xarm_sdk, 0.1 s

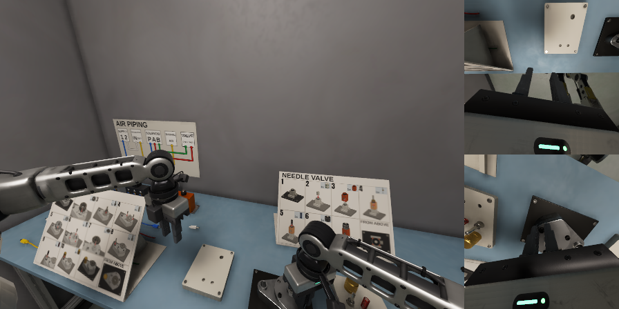R 436 12 69, 0 0 -100, -73 69 0, 13. L 328 357 213, 0 0 -100, 0 -100 0, 35. Base. Camera 121 46 563, 82 47 -33, 49 -87 0
right.set_servo_cartesian([435.9, 11.7, 69.5, -179.9, -0.2, -133.4])
right.set_gripper_position(99)
left.set_servo_cartesian([328.2, 357.1, 212.8, 179.7, -0.1, 0.0])
left.set_gripper_position(273)
base.move(0.0, 0.0, 0.0)

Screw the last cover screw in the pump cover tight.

right.set_servo_cartesian([436.0, 11.7, 69.5, -179.9, -0.2, -133.3])
right.set_gripper_position(0)
left.set_gripper_position(269)
base.move(0.1, 0.0, 0.0)
